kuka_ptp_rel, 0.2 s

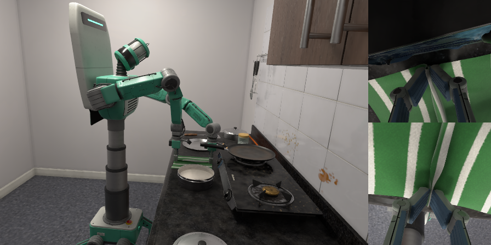R joints 112 -15 31 100 -63 -28 86, 398 -19 17, 0 -2 -100, 0 -100 2, 4. L joints 87 -21 22 29 -26 -60 33, 620 -18 16, 0 -2 -100, 0 -100 2, 4. Torso joints 424. Base. Camera 535 -1476 612, -6 97 -23, 100 8 5

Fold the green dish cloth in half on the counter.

R: PTP_REL {A1 3.58, A2 -0.36, A3 2.88, A4 0.33, A5 3.70, A6 -6.09, A7 -1.69}
R: GRIP(0.0)
L: PTP_REL {A1 7.09, A2 3.02, A3 2.57, A4 10.05, A5 2.07, A6 4.23, A7 -0.29}
L: GRIP(0.0)
